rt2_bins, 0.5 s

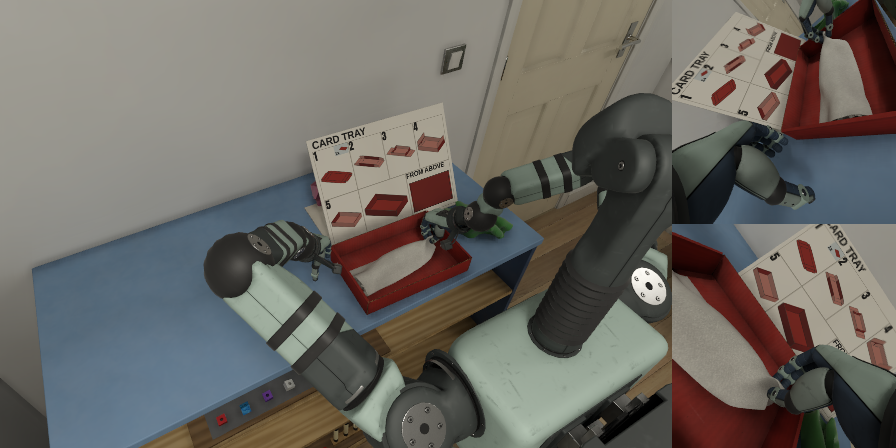R 502 -191 60, 10 1 -99, 99 10 10, 5, tips 13 31 104, 18 49 105, 3 49 105, -11 44 102. L 533 113 87, 0 0 -100, -70 71 -1, 61, tips 12 -2 104, 18 -76 106, 3 -76 106, -11 -77 102. Base. Camera -86 404 911, 62 -33 -71, -47 -88 0

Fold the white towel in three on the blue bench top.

0 126 133 147 116 129 128 255 130 143 121 127 119 124 128 123 126 128 128 128 128 128 128 128 128 128 63 128 128 128 128 128 128 128 128 128 128 128 128 128 128 128
